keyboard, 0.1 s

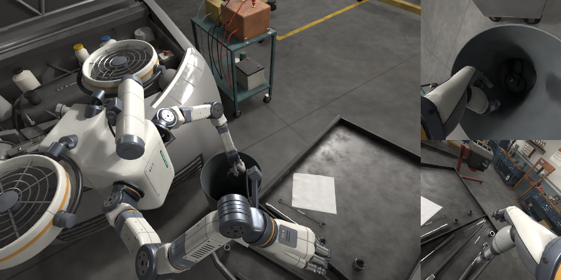R 115 625 193, 12 99 7, 96 -10 -26, 96, tips 15 -12 123, 21 106 124, 4 106 125, -13 107 122, -28 104 102. L -27 1293 809, -50 87 4, -86 -49 -16, 22, tips 16 -20 124, 15 -72 125, 7 -44 65, -10 -42 57, -22 -41 52. Camera 1744, -9 76 64, 99 12 0

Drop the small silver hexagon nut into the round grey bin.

L> d1 r2 s1 z12 middle 0 0 3
